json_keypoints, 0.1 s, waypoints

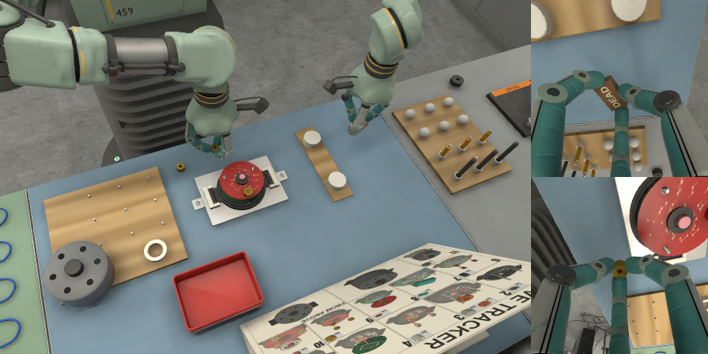R 413 40 78, 0 0 -100, 72 -70 0, 13, tips 0 -14 146, 13 8 146, -12 7 145. L 454 357 80, 1 0 -100, -94 -35 -1, 27, tips 0 7 146, 27 -12 148, -26 -11 148. Base. Camera 845 -93 721, -44 27 -86, 40 91 8
{"right": {"points": [413.3, 40.5, 197.9, 401.3, 51.8, 78.0, 424.7, 28.9, 77.9], "thumb": [0.0, -14.4, 145.7], "index": [13.3, 7.6, 145.8], "middle": [-11.6, 6.8, 145.3]}, "left": {"points": [453.0, 356.4, 200.5, 431.8, 348.6, 80.4, 475.4, 364.9, 80.6], "thumb": [0.0, 6.7, 145.9], "index": [26.5, -11.9, 148.1], "middle": [-25.7, -11.3, 148.1]}, "base": [0.0, 0.0, 0.000]}

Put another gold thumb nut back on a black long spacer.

{"right": {"points": [459.0, 87.6, 203.1, 449.8, 86.1, 83.0, 469.4, 89.9, 83.1], "thumb": [0.0, -7.0, 142.4], "index": [4.7, 1.0, 141.4], "middle": [-3.8, 2.2, 141.4]}, "left": {"points": [453.4, 355.9, 200.8, 438.9, 350.4, 80.8, 468.4, 361.2, 80.8], "thumb": [0.0, 4.5, 144.8], "index": [5.3, -7.1, 141.0], "middle": [-4.7, -6.4, 140.2]}, "base": [-0.2, 0.1, 0.000]}
